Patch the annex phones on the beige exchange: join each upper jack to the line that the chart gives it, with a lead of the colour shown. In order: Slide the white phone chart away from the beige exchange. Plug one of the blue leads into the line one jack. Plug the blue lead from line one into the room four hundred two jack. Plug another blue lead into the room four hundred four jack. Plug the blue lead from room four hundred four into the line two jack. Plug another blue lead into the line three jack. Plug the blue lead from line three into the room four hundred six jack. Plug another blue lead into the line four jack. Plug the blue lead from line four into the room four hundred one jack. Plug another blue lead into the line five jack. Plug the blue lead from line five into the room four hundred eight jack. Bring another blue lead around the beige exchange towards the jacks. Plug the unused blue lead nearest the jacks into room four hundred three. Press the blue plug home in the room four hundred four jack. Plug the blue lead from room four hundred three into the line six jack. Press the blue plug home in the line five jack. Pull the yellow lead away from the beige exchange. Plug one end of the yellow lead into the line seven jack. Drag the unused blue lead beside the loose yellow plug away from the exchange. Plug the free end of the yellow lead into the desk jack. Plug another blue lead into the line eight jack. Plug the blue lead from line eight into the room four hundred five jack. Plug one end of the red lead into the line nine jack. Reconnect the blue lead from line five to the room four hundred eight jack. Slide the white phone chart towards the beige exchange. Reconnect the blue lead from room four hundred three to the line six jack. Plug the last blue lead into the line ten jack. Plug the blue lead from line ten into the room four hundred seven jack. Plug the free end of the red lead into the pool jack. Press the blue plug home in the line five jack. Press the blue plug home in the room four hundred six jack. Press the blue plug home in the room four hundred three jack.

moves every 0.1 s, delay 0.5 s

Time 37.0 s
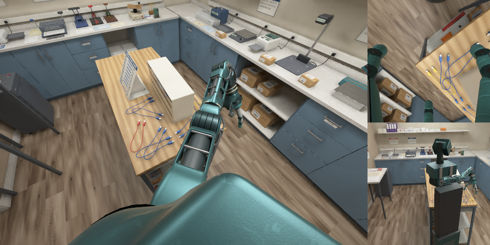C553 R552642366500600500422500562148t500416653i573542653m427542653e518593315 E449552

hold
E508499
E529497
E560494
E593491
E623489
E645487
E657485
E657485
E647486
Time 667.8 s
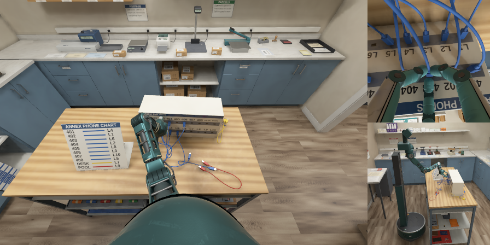C551 R467670382497571570419457540011t500490654i509505652m482510653e481635290 E500550

hold
R500500502
R500500504
R500500506
R500500509
R500501510
R500502511
R501502510
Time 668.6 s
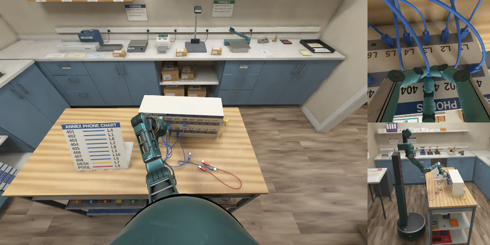C551 R467670382497572570419458540011t500490653i509505651m482510653e481635290 E500550

R501500509
R501500509t500502500
R501501509t500503500
Rt500505499
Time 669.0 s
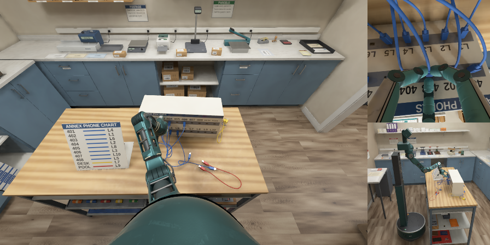C551 R467670384497572570419458540011t500490653i509505651m482510653e480634292 E500550

Rt500509498
Rt500511496
Rt500513494
hold
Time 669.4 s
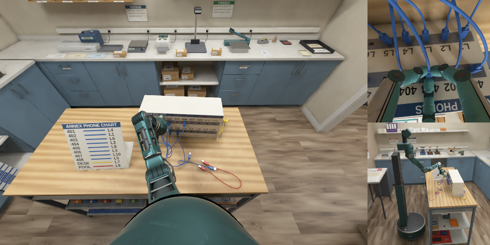C551 R467671385497572569419458540011t500489653i509505651m482510653e480633293 E500550

R501501507
R501500504
R500500502
R500499500
hold
R500500500
hold
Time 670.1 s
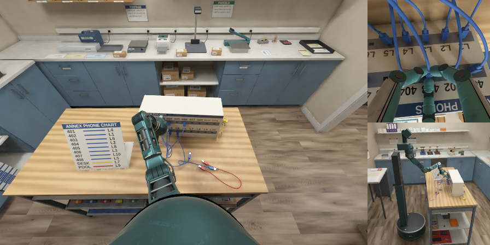C551 R467671385497572569419458541011t500490654i509505651m482510653e480633293 E500550

hold
Rt500487499i509505499
Rt500489498
Rt500489498i509505499
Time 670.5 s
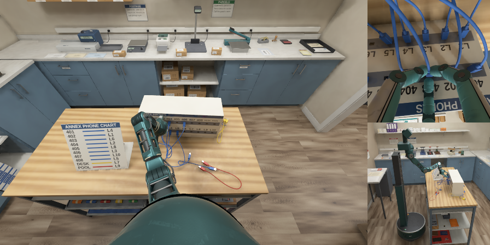C551 R467670383497571570419457540011t500490654i509505651m482510653e481634291 E500550

Rt500497500i511507501
Rt500503501i507504502
Rt500505500i503502502
Rt500504500i500500502
Rt500502500
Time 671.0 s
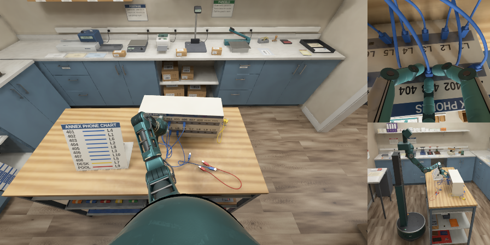C551 R467670383497571570419457540022t500480652i515509650m482510653e481634290 E500550

Rt500501500
hold
hold
R500496498
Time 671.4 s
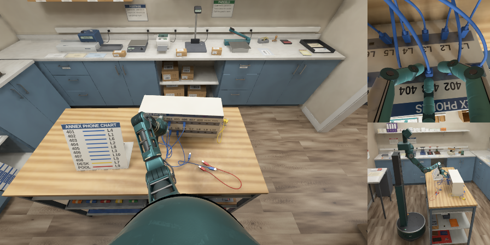C551 R467670383497571570419457540026t500483652i523513652m482510653e480634291 E500550

R501493497
R502489496
R504487495
R509488496
R514491497
R516495499
R517498499
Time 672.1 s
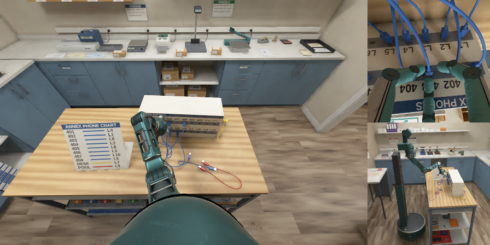C551 R467669382497571570419457540025t500484652i522513653m482510653e481634290 E500550

R517503500
R516507501
R510512502
R505514502
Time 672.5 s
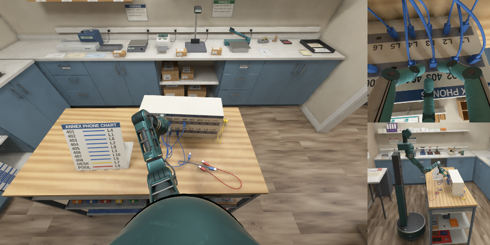C551 R470664381497571570419457540025t500484652i522513653m482510653e482635290 E500550

R502512502
R501508501
hold
hold
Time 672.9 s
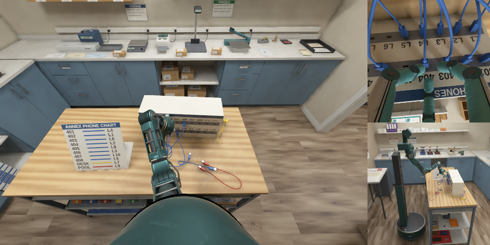C551 R477665381497571570419457540025t500484652i522513653m482510653e486637289 E500550

hold
hold
hold
Rt500502500i498499500
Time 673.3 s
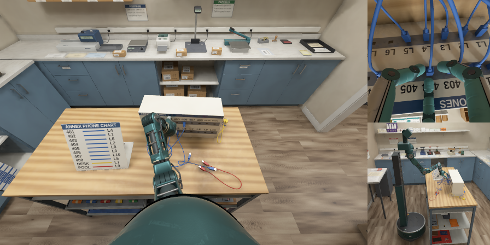C551 R479670382497571570419457540025t500484652i522513653m482510653e487637288 E500550

Rt500508500i488493498
hold
Ri488493497
Ri487493496
Ri487493495
Rt500503499i487492494
Rt500505498i487493494
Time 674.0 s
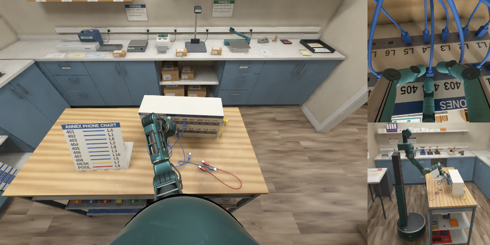C551 R479670382497571570419457540021t500487653i519511652m482510653e487637288 E500550

Rt500508496i489494494
Rt500510495
Rt500512494
hold
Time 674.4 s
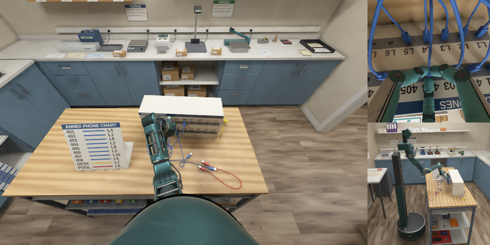C551 R478670382497571570419457540010t500490653i508505651m482510653e487637288 E500550

hold
hold
hold
hold
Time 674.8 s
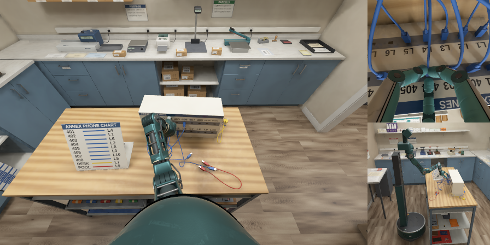C551 R478670382497571570419457540009t500489654i506504651m482510653e487637288 E500550

R501501503
R501501505
R501501507
R500501508t500503499
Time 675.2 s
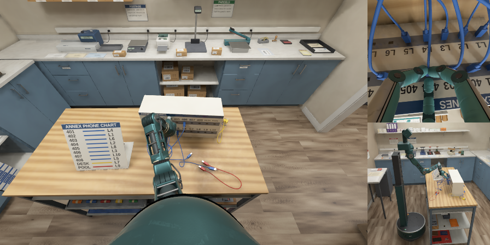C551 R478670382497571570419457540009t500490653i506504651m482510653e487637288 E500550

R501502510t500504498
R501502511t500505497
R501501512t500508496
R502501513t500509495
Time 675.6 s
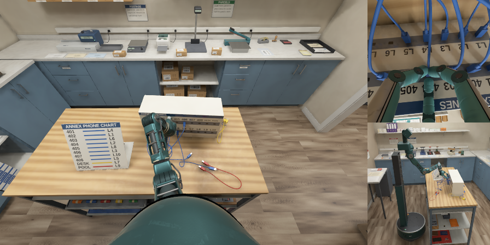C551 R479670382497572570419458540009t500490653i506504651m482510653e487637289 E500550

R502501513t500511495
hold
hold
R501501508
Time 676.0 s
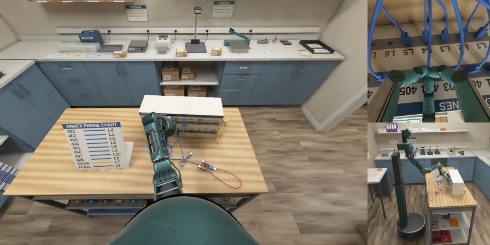C551 R478670383497572569419458540009t500489653i506504650m482510653e486637291 E500550

R501500504
R501501501
R500500499
R500500499t500501500
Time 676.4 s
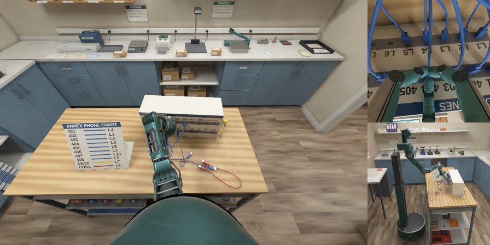C551 R479670384497572569419458541009t500491653i507504650m482510653e487636292 E500550

Rt500502499
Rt500503499
Rt500505497
R501501500t500494499i505503500
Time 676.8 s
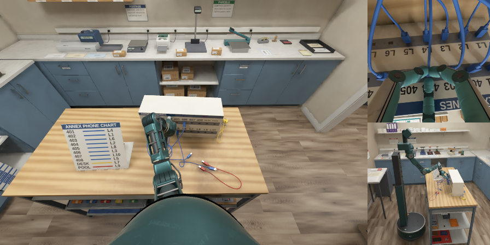C551 R479670382497572570419457540008t500491653i507504651m482510653e487637288 E500550

Rt500489498i509505500
Rt500490497i509505500
Rt500493500i509505499
Rt500501502i510506500
Rt500504502i509505502
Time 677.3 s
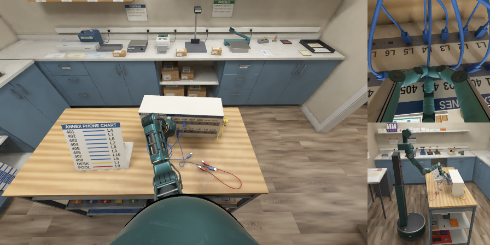C551 R478670382497571570419457540009t500490653i506504651m482510653e487638288 E500550

hold
Rt500503500
hold
hold
